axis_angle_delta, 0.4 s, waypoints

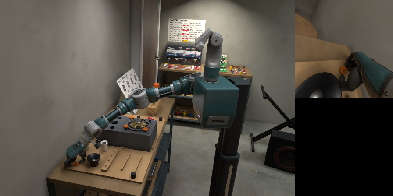R 746 11 9, 9 -14 -99, 85 53 1, 21, tips 17 22 107, 17 72 108, 7 44 74, -10 40 66, -21 40 59. Base. Camera 469 1100 836, -9 -92 -37, -100 8 2

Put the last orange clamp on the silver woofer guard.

position: -0.1 -0.1 -0.2; rotation: -0.60 0.80 0.02 0.2; gripper: 1.4; thumb: 0.1 0.3 0.0; index: 0.1 -0.7 0.0; middle: 0.0 0.0 0.0; ring: 0.0 0.0 0.0; little: -0.1 0.0 -0.1
base: 0.0 0.0 0.0
